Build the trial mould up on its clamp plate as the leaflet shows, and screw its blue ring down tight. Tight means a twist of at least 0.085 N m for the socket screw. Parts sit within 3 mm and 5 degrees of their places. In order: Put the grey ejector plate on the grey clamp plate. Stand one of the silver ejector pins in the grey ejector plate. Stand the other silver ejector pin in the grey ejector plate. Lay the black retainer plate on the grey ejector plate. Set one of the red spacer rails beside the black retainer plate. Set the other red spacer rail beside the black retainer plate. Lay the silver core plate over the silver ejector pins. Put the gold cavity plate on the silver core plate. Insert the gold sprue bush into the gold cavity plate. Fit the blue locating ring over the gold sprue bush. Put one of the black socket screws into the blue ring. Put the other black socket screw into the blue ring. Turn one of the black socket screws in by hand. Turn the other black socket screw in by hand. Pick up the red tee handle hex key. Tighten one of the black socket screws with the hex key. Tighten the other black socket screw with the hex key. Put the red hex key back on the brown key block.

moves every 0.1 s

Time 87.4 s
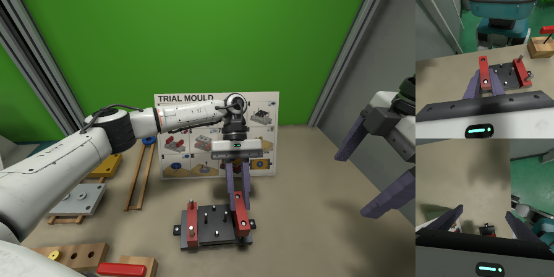C540 R578580305499600500478500402128e619521243 L523611306504569428400500494026e451561324

L500519499
L500517500
L500513499
L500509499
L500505500
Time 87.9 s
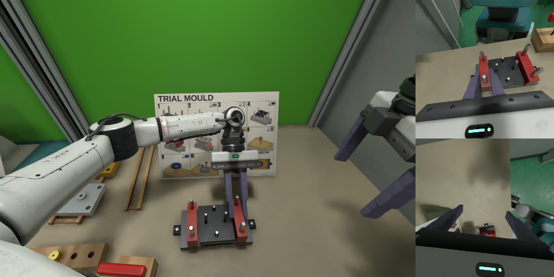C540 R578580305499600500478500402128e619521242 L523620306504569428400500494026e451565323

L500503500
hold
hold
L500499501
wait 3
L500498500
hold
